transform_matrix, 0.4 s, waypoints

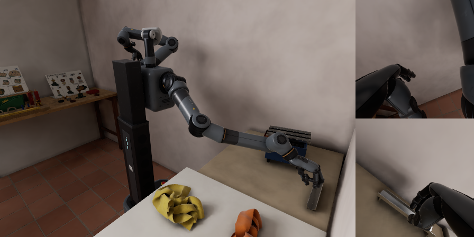R 264 -889 822, 7 -25 -97, 20 -94 26, 12, tips 17 32 123, 25 61 124, 6 61 125, -13 40 66. L 142 356 1238, 0 1 -100, -92 -38 0, 96, tips 17 13 122, 29 -106 123, 6 -107 125, -18 -107 121. Base. Camera -604 -1108 1424, 56 74 -37, 79 -62 -4
right matrix: 0.978 0.198 0.066 0.264 0.209 -0.944 -0.254 -0.889 0.012 0.262 -0.965 0.822; gripper: 0.012; thumb: 0.017 0.032 0.123; index: 0.025 0.061 0.124; middle: 0.006 0.061 0.125; ring: -0.013 0.040 0.066
left matrix: 0.384 -0.923 -0.003 0.142 -0.923 -0.384 0.013 0.356 -0.013 -0.002 -1.000 1.238; gripper: 0.096; thumb: 0.017 0.013 0.122; index: 0.029 -0.106 0.123; middle: 0.006 -0.107 0.125; ring: -0.018 -0.107 0.121
base: 0.000 0.000 0.000

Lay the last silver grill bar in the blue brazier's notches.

right matrix: 0.978 0.200 0.061 0.266 0.209 -0.946 -0.247 -0.895 0.009 0.255 -0.967 0.792; index: 0.024 0.061 0.124
left matrix: 0.384 -0.923 -0.003 0.142 -0.923 -0.384 0.013 0.355 -0.013 -0.002 -1.000 1.238
